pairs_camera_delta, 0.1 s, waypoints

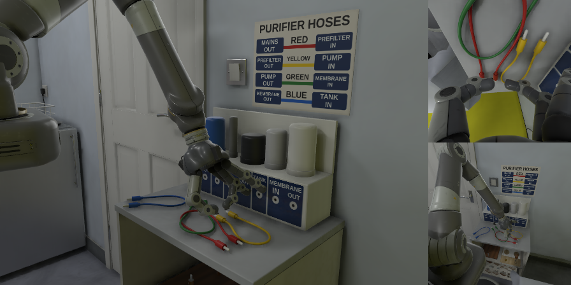R 18 166 815, 32 95 -6, 75 -22 62, 18, tips 0 -22 157, 30 124 157, 0 20 160, -30 125 157. Camera 394, 0 -98 -21

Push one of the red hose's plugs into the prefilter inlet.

position x=+11 y=+4 z=-14 rotation rx=-0.6 ry=+2.6 rz=-0.5 grip=+1 thumb thumb_x=+0 thumb_y=-1 thumb_z=+0 index index_x=+0 index_y=+0 index_z=+0 middle middle_x=+0 middle_y=+0 middle_z=+0 ring ring_x=+0 ring_y=+0 ring_z=+0
